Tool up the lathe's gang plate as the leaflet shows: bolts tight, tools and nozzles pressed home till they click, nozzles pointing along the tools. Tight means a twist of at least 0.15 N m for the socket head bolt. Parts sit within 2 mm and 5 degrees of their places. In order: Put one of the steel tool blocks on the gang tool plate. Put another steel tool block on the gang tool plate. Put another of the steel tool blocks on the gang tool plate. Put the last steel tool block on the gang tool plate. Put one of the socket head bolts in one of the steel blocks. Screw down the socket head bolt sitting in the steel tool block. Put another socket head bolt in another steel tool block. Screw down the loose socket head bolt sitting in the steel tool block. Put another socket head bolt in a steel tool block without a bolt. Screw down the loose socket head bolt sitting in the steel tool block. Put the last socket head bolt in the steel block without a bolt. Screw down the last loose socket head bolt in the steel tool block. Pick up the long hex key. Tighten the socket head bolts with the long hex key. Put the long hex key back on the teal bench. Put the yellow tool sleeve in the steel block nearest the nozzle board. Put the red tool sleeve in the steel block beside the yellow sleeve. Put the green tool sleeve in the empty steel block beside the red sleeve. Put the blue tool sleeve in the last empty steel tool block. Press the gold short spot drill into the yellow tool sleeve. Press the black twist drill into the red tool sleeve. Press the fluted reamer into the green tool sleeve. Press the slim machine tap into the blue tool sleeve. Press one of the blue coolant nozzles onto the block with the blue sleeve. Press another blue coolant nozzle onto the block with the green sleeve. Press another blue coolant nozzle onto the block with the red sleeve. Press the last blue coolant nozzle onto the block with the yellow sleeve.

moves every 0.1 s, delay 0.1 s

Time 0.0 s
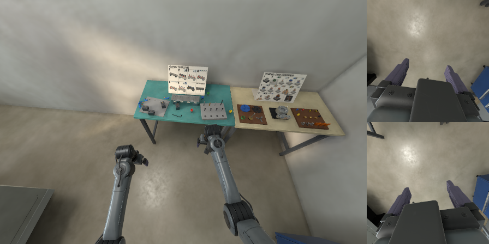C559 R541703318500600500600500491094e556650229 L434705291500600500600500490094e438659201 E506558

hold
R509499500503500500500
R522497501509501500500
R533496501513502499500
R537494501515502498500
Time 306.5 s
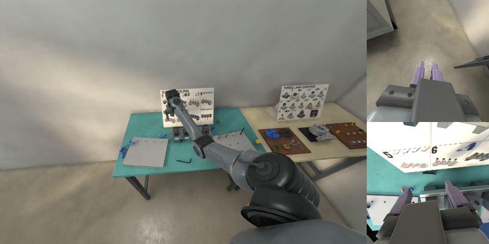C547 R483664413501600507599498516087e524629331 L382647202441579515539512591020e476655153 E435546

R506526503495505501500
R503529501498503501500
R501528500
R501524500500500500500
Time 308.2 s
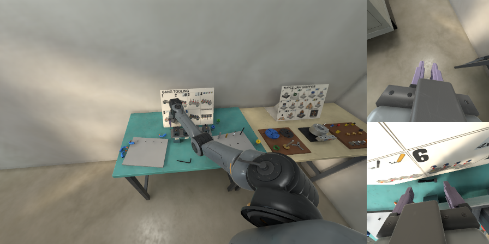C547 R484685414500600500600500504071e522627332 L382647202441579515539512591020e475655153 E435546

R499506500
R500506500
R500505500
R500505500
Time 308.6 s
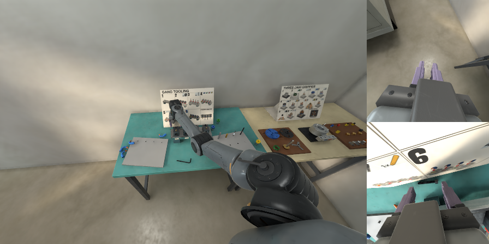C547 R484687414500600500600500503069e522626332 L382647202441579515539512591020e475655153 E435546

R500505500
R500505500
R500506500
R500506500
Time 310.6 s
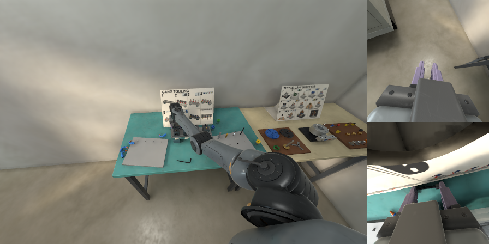C547 R484694414500600500600500503058e521625333 L382647202441579515539512591020e475655153 E435546

R500500500500500500490
R500500500500500500490
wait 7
R500490500
R500479499
R500475499
R500474500
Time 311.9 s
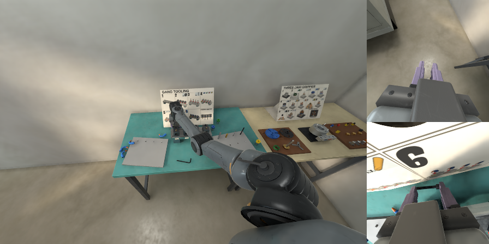C547 R484689414500600500600500503057e522626332 L382647202441579515539512591020e475655153 E435546

R500473500
R500473500
R499473499500501500500
R497472497500503500500
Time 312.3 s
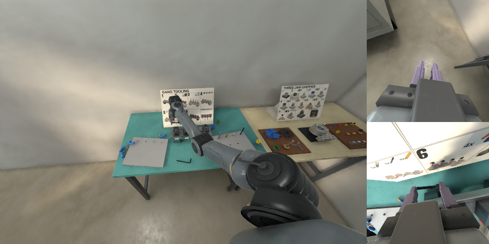C547 R484677414500600500600500503057e523627332 L382647202441579515539512591020e475655153 E435546

R492475492500509500500
R488480486499515500500
R486487482499518500500
R485492482500519500500
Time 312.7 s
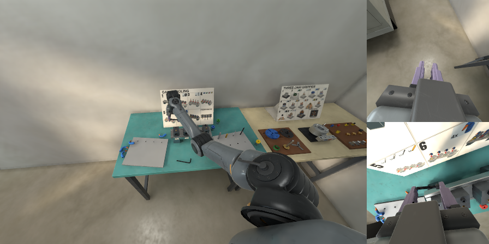C547 R481666410500600500599500489057e522627332 L382647202441579515539511591020e475655153 E435546

R485494482500519500500
R485495482500518500500
R486497483500517500500
R486499483499517500500
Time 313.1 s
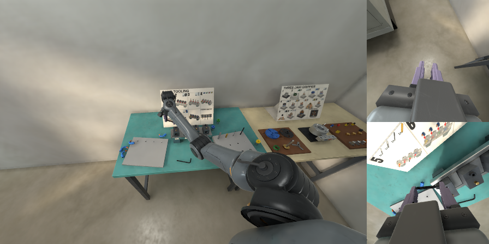C547 R474663402500600501592500461057e521629329 L382647202441579515539512591020e475655153 E435546

R486499484499517500500
R486499484500517500500
R486500483500517500500
R486500483500518500500
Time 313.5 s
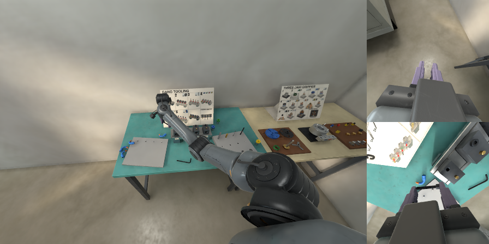C547 R468663395500600500579500438057e520630327 L382647202441579515539512591020e475655153 E435546

R486500483500518500500
R487500484500517500500
R487501484500516500500
R486501483499517500500
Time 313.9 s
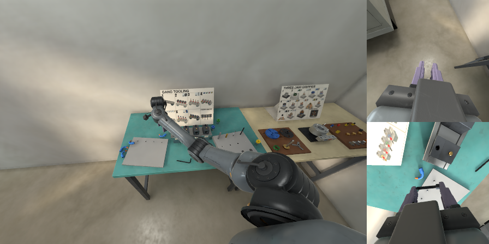C547 R462663387500600500559500419057e518631326 L382647202441579515539512591020e475655153 E435546

R485503483499518500500e495504492
R485504483500518500500
R487505483500517501500
R487506484500516501500
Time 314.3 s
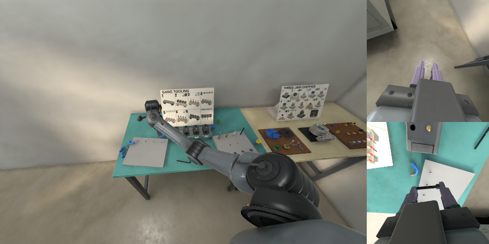C547 R455664380501600500535500406057e516632323 L382646202441579515539512591020e475655153 E435546

R487511484500516500500
R487516485500516500500
R490524488500513500500
R494529493500508500500
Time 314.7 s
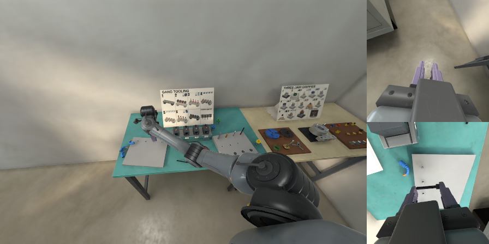C547 R450669373500600500510500401057e514633320 L382646202441579515539512591020e475655153 E435546

R498529497
R500527500
R500525500
R500523500
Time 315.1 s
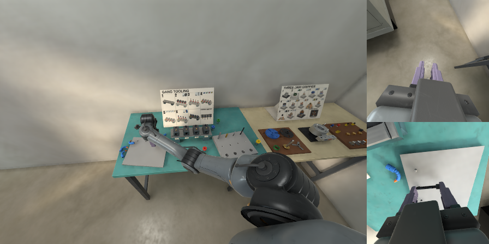C547 R448681371500600499503500400057e510635314 L382646202441579515539512591020e475655153 E435546

R500518500
R500513500
R500508501
R500505500
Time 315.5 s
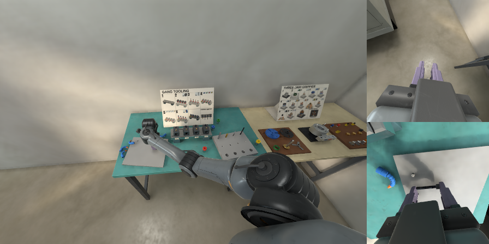C547 R448690371500600500503500400057e508636311 L382646202441579515539512591020e475655153 E435546

hold
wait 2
R500500500500500500514
hold
hold
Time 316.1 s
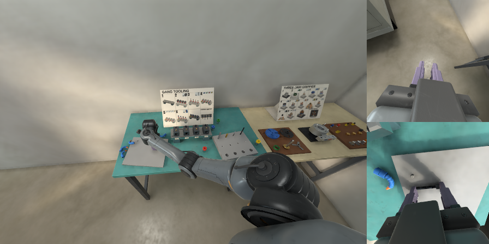C547 R448691371500600500503500400057e508636310 L382646202441579515539512591020e475655153 E435546

hold
R500498500
R500487500
R500478500502497499472
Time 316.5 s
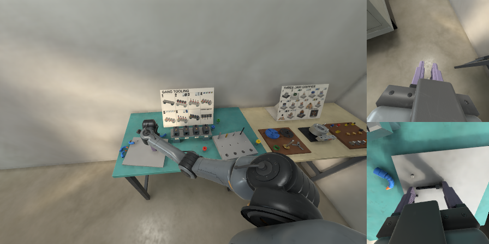C547 R448691371500600500503500400071e508636310 L382646202441579515539512591020e475655153 E435546

R500480500506486498500
R501487498510476497500
R502492496511472496500
R501494497511471495500
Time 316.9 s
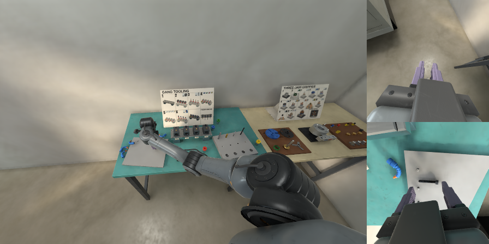C547 R448683370501600509523509403063e514638313 L382646202441579515539511591020e475655153 E435546

R501495499511472494500
R501495498511473494500
R501496498509478495500
R500497498507483495500
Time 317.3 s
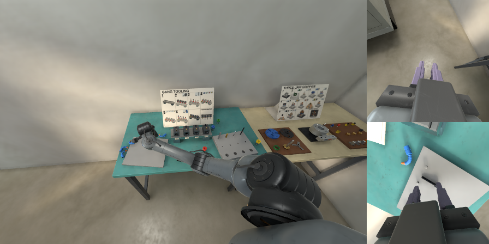C547 R449680369502596527563520425043e523642314 L382646202441579515539511591020e475655153 E435546

R500496499508482493500
R500494499510478491500
R501494498511475488500
R501494497511474487500
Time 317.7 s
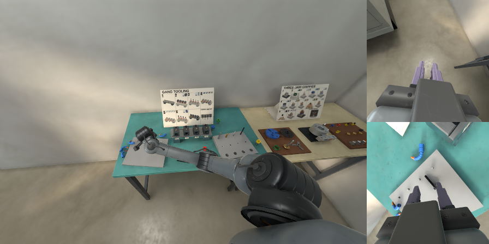C547 R449678369502591541584520450043e529643317 L382646202441579515539511591020e475655153 E435546

R501493498511475486500
R501495498511476486500
R500501499508483490500
R500507499504491495500
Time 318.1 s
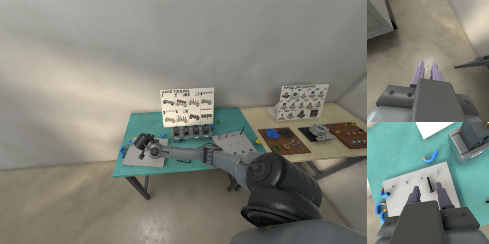C547 R449675368502582557599505489043e536639325 L382646202441579515539511591020e475655153 E435546

R499507499501496498500
R500504499500498499500
R500502500
hold
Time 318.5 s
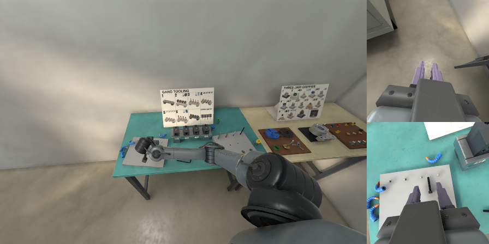C547 R449678367501580560600500499043e537639325 L382646202441579515539512591020e475655153 E435546

hold
hold
R501507500501500499486
R502515500
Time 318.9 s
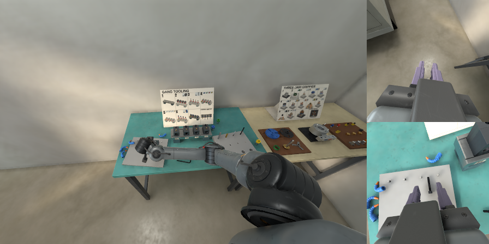C547 R449678367501580560600500499043e537639325 L382646202441579515539512591020e475655153 E435546

R501517500
R500516500
R500515500
R500513500
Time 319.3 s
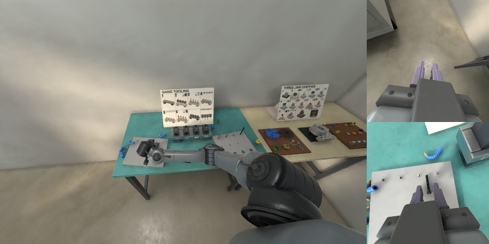C547 R449686367501579561600499499029e537640324 L382646202441579515539512591020e475655153 E435546

R500508500
R500504500
hold
R500501500
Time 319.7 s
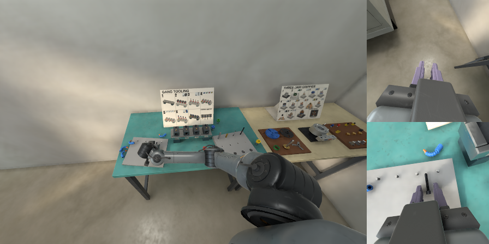C547 R450689367501579561600499499029e537641322 L382646202441579515539512591020e475655153 E435546

R500501500500500500471
hold
hold
hold
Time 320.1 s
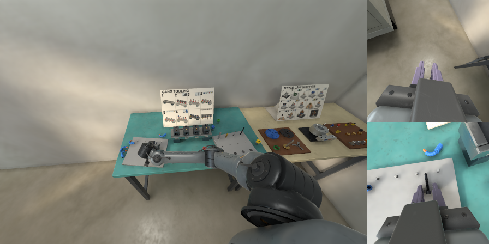C547 R450689367501579561600499499018e537641322 L382646202441579515539512591020e475655153 E435546

hold
hold
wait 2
R500487500500501501500
R501475501500503503500
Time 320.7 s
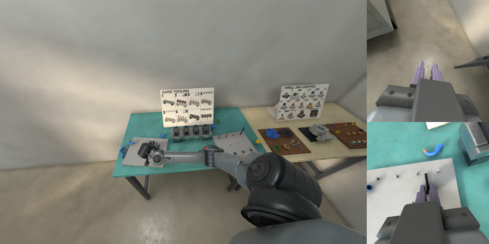C547 R450689367501579561600499499012e537641322 L382646202441579515539512591020e475655153 E435546

R506471506500510510500
R512474509501518517500
R514477509501522521500
R514479509501523522500
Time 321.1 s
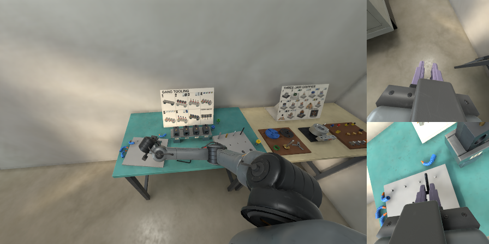C547 R453676370498579561596519479012e541639326 L382646202441579515539511591020e475655153 E435546

R514481510501523522500
R514482511501523522500
R514483510500523522500
R513484509499521521500
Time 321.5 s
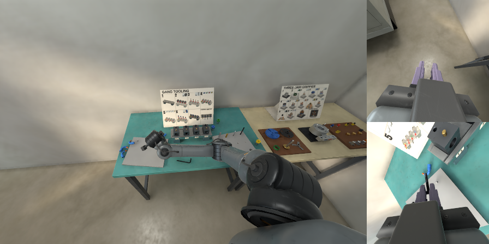C547 R459668374493577564571549449012e547637329 L382646202441579515539511591020e475655153 E435546

R510488508499517517500
R508492506500514514500
R509491507500516516500
R512488508499518519500
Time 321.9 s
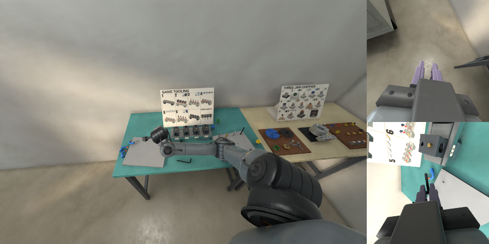C547 R464663377489575565540563434012e551636330 L382646202441579515539511591020e475655153 E435546

R513487509498520521500
R513487509498521522500
R512488509498519521500e509505494
R511490509498517519500e509508490
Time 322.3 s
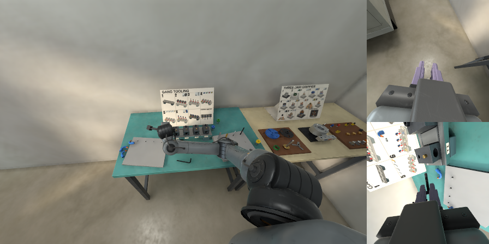C547 R469657381485573567496567426012e554636330 L382646202441579515539511591020e475655153 E435546

R510491507498515517500e506507491
R509491507498514516500e504507491
R511491508497516518500e503511486
R513490509496519522500e501515480
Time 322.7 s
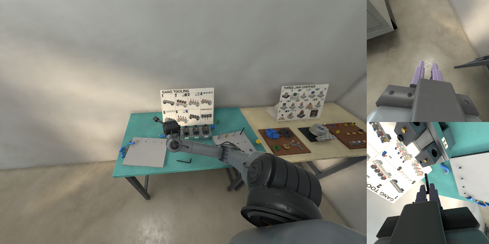C547 R474653385481571568461558429012e557640326 L382647202441579515539511591020e476655153 E435546

R514490509496520524500e494519474
R513491509496520524500e485522469
R513492510495520525500e475522462
R513494510495519524500e467520455
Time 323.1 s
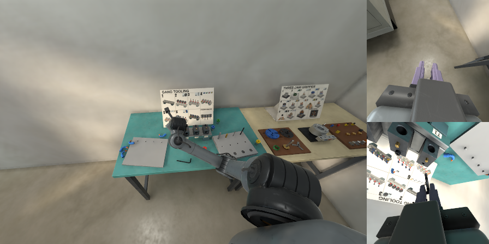C547 R480649389476568569424531443012e553649314 L382647202441579515539511591020e476655153 E435546

R513500510496518522500e456516446
R511507508497516519500e452509443
R506514504498509511500e466504456
R502515501500503503500e483501472
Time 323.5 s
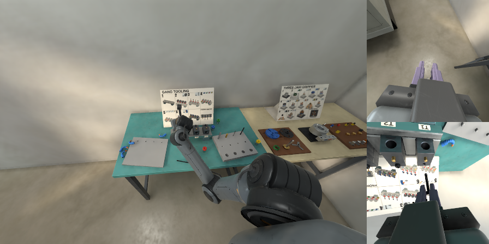C547 R485650392473565571407500463012e535656291 L382646202440579515539512591020e475655153 E435546

R500510501e493500485
R499505500e497500493
Re499500497
hold
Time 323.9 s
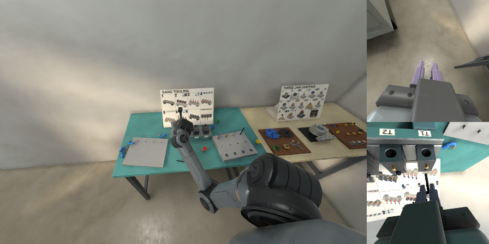C547 R486654393473565571407500464012e530656283 L382647202441579515539512591020e476655153 E435546

R500500500
hold
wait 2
R500501501
R500503502
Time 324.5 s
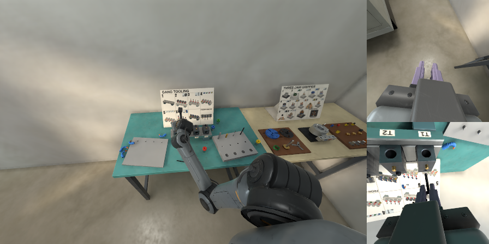C547 R486655393473565571407500464012e530656282 L382647202441579515539512591020e476655153 E435546

R499504502
R499505502500500501500
R500504501
R500503499
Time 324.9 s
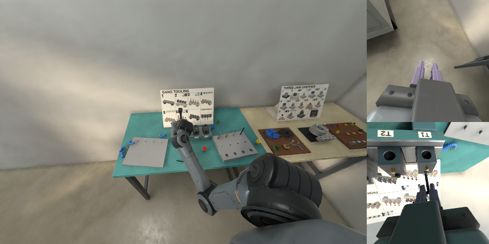C547 R485656394472564571407499464012e529656281 L382647202441579515539512591020e476655153 E435546

R500503500
R500503500
R500502500
R500502500
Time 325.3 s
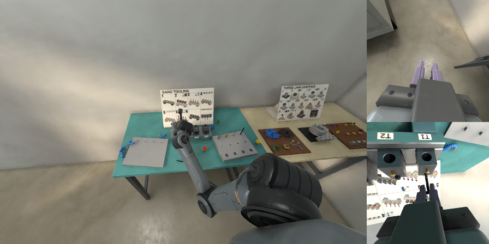C547 R485658393472564571407499464012e528656279 L382647202441579515539512591020e476655153 E435546

R500502500
R500503500
R500504500
R500505500
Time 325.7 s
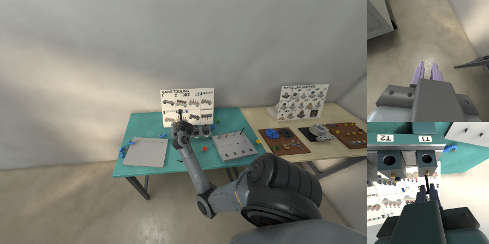C547 R485659393472564571407499464012e528656278 L382647202441579515539512591020e476655153 E435546

R500505500
R500505500
R500505500
R500506500
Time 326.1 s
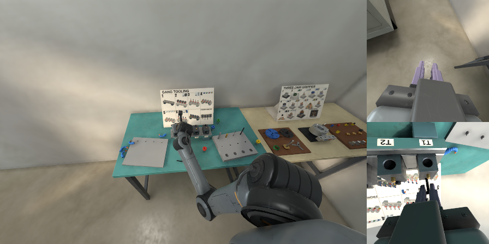C547 R485661393472564571407499464012e527655276 L382647202441579515539512591020e476655153 E435546

R500506500
R500505500
R500505500e503501500
R500505500e503501500
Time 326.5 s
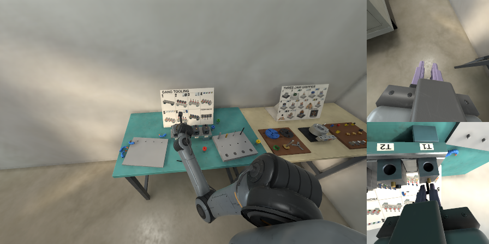C547 R485664393472564571407499464012e526655275 L382647202441579515539512591020e476655153 E435546

hold
R500500500500500500500
R500500500
hold
R500500500500500500514
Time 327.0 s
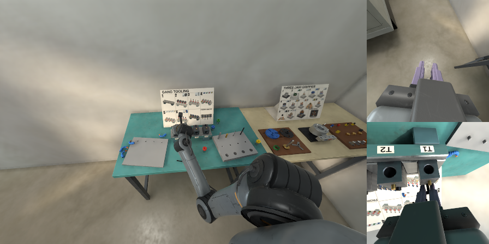C547 R485665394472565571407499464012e527656275 L382647202441579515539512591020e476655153 E435546

hold
hold
hold
hold
hold
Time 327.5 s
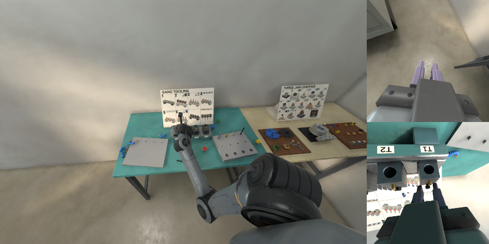C547 R485665394472565571407499464026e527656275 L382647202441579515539512591020e475655153 E435546

R500497499
R502487495
R503479492
R504479491
R503483493
